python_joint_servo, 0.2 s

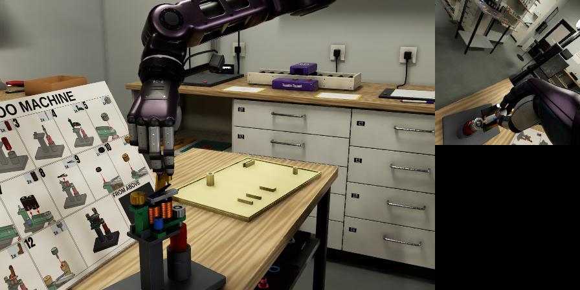R joints 71 6 -85 36 111 -57 -67, 596 35 196, 0 0 -100, 12 99 0, 12, tips 13 27 104, 20 51 105, 5 51 105, -8 33 55, -18 33 50. Torso joints 891. Base. Camera 551 677 402, -4 -96 -27, -100 4 0
arm.servo_j([1.237, 0.109, -1.486, 0.629, 1.939, -0.991, -1.162])
arm.gripper.move(0.012)
arm.move_thumb(0.013, 0.027, 0.104)
arm.move_index(0.020, 0.051, 0.105)
arm.move_middle(0.005, 0.051, 0.105)
arm.move_ring(-0.008, 0.033, 0.055)
arm.move_little(-0.018, 0.033, 0.050)
torso.move(0.891)
base.move(0.000, 0.000, 0.000)

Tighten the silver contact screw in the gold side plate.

arm.servo_j([1.236, 0.121, -1.493, 0.657, 1.930, -0.970, -1.125])
arm.gripper.move(0.000)
arm.move_thumb(0.014, 0.038, 0.101)
arm.move_index(0.019, 0.047, 0.103)
arm.move_middle(0.005, 0.047, 0.103)
arm.move_ring(-0.008, 0.034, 0.052)
arm.move_little(-0.017, 0.033, 0.048)
